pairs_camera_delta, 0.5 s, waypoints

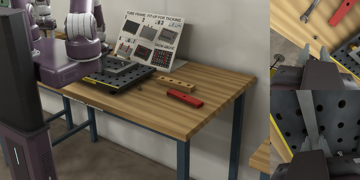R -169 -110 1796, 6 90 44, 64 -37 68, 25. L -474 -268 1917, 5 90 44, 98 3 -17, 33. Base. Camera 1603, -5 -90 -44

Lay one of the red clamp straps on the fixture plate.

R: position x=+0 y=-5 z=-2 rotation rx=+0.3 ry=-0.2 rz=+0.3 grip=+15 | L: position x=+0 y=+0 z=+0 rotation rx=-0.4 ry=-0.1 rz=-0.1 | base forward=-1 left=+1 turn_left=+0.0
